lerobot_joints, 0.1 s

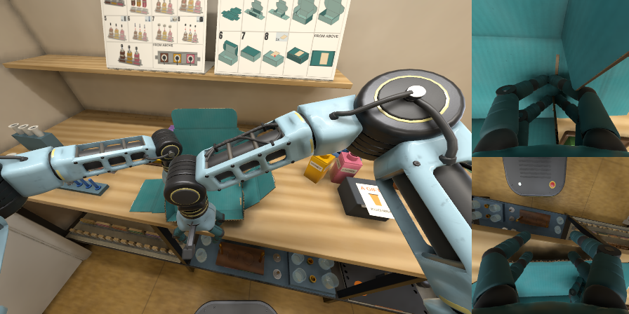R joints 116 -2 -107 105 112 -66 7, 304 91 65, 0 3 -100, -3 100 3, 57, tips 19 -37 131, 19 37 131, -19 37 131, -19 -37 131. L joints 94 47 -102 105 -92 81 150, 468 194 15, 2 4 -100, -5 100 4, 0, tips 19 4 128, 19 -11 128, -19 -3 128, -19 14 131. Torso joints 573. Base. Head 0 43. Camera 135 1 499, 73 0 -68, 0 -100 0
{"right_j1.pos": 115.8, "right_j2.pos": -1.5, "right_j3.pos": -107.3, "right_j4.pos": 105.4, "right_j5.pos": 111.7, "right_j6.pos": -65.6, "right_j7.pos": 7.0, "right_grip.pos": 51, "right_thumb_x.pos": 18.7, "right_thumb_y.pos": -36.7, "right_thumb_z.pos": 131.4, "right_index_x.pos": 18.6, "right_index_y.pos": 36.9, "right_index_z.pos": 131.1, "right_middle_x.pos": -18.6, "right_middle_y.pos": 37.1, "right_middle_z.pos": 131.2, "right_ring_x.pos": -18.6, "right_ring_y.pos": -37.4, "right_ring_z.pos": 131.2, "left_j1.pos": 93.7, "left_j2.pos": 47.5, "left_j3.pos": -102.3, "left_j4.pos": 104.8, "left_j5.pos": -92.3, "left_j6.pos": 81.5, "left_j7.pos": 150.3, "left_grip.pos": 0, "left_thumb_x.pos": 18.6, "left_thumb_y.pos": 4.4, "left_thumb_z.pos": 128.3, "left_index_x.pos": 18.6, "left_index_y.pos": -10.7, "left_index_z.pos": 127.7, "left_middle_x.pos": -18.6, "left_middle_y.pos": -3.0, "left_middle_z.pos": 128.4, "left_ring_x.pos": -18.6, "left_ring_y.pos": 13.7, "left_ring_z.pos": 130.8, "t1.pos": 573.1, "forward.pos": 0.0, "left.pos": 0.0, "turn_left.pos": 0.0, "pan.pos": -0.1, "tilt.pos": 43.0}

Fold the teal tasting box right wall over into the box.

{"right_j1.pos": 115.7, "right_j2.pos": -1.4, "right_j3.pos": -107.3, "right_j4.pos": 105.4, "right_j5.pos": 111.8, "right_j6.pos": -65.6, "right_j7.pos": 6.9, "right_grip.pos": 51, "right_thumb_x.pos": 18.7, "right_thumb_y.pos": -36.2, "right_thumb_z.pos": 130.9, "right_index_x.pos": 18.6, "right_index_y.pos": 36.7, "right_index_z.pos": 131.2, "right_middle_x.pos": -18.6, "right_middle_y.pos": 36.9, "right_middle_z.pos": 131.3, "right_ring_x.pos": -18.6, "right_ring_y.pos": -37.7, "right_ring_z.pos": 131.3, "left_j1.pos": 93.2, "left_j2.pos": 47.4, "left_j3.pos": -102.4, "left_j4.pos": 104.5, "left_j5.pos": -92.2, "left_j6.pos": 80.9, "left_j7.pos": 149.9, "left_grip.pos": 0, "left_thumb_x.pos": 18.6, "left_thumb_y.pos": -12.6, "left_thumb_z.pos": 117.3, "left_index_x.pos": 18.6, "left_index_y.pos": 14.3, "left_index_z.pos": 111.7, "left_middle_x.pos": -18.6, "left_middle_y.pos": 25.0, "left_middle_z.pos": 108.4, "left_ring_x.pos": -18.6, "left_ring_y.pos": -22.3, "left_ring_z.pos": 107.8, "t1.pos": 572.8, "forward.pos": 0.0, "left.pos": 0.1, "turn_left.pos": 0.0, "pan.pos": -0.2, "tilt.pos": 43.0}
